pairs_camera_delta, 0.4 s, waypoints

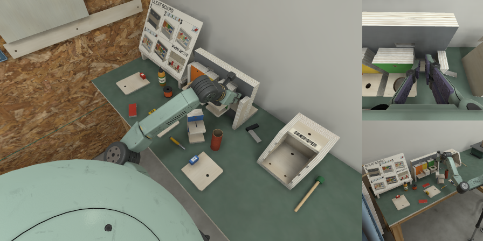R 223 -101 832, 60 0 80, 65 59 -49, 11. Base. Camera 784, -3 -61 -79

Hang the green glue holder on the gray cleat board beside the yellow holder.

position x=-16 y=-14 z=+10 rotation rx=+0.1 ry=+0.1 rz=-0.2 grip=+1 | base forward=+0 left=+0 turn_left=+0.0
